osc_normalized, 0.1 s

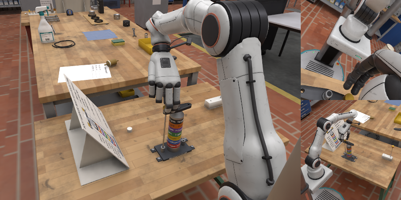R 519 -15 256, 0 0 -100, -98 21 0, 33, tips 21 39 176, 34 94 178, 9 94 178, -14 57 94, -30 57 83. Base. Camera -100 295 725, 78 -30 -55, -34 -94 3

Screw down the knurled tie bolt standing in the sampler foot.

[0.004, 0.001, 0.010, 0.002, 0.000, 0.107, 0.51, 0.000, 0.000, 0.000, 0.000, 0.000, 0.000, 0.000, 0.000, 0.000, 0.000, 0.000, 0.000, 0.000, 0.000, 0.000, 0.000, 0.000, 0.000]
